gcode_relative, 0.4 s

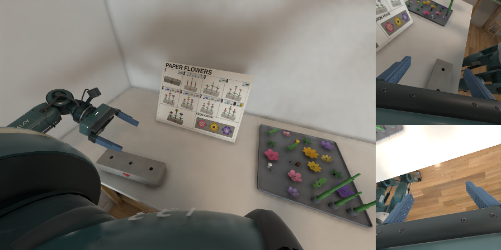R 229 -542 1149, 0 0 -100, 0 -100 0, 110. L 310 361 995, 21 -84 -50, -96 -28 7, 110. Base. Head 26 44. Camera 103 36 1356, 65 31 -70, 44 -90 0

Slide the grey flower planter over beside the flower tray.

T2 G91 G1 X-38.8 Y42.9 Z-72.2 A14.1 B0.3 C-6.1 S110.0
